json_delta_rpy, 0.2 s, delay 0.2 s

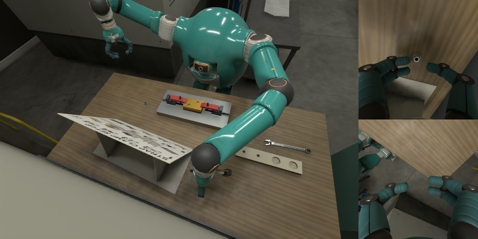R 338 -369 164, 0 0 -100, 77 -64 0, 36, tips 0 -27 129, 12 26 131, -12 25 131. L 664 255 34, 0 0 -100, 93 36 0, 30, tips 0 24 130, 12 -23 131, -12 -23 131. Base. Camera 793 299 660, -42 -34 -84, -51 86 -9

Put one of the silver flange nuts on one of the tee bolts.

{"left": {"position": {"x": -1.4, "y": 0.5, "z": -5.2}, "rotation": {"roll": 0.0, "pitch": 0.0, "yaw": 7.4}, "grip": 0.24}}
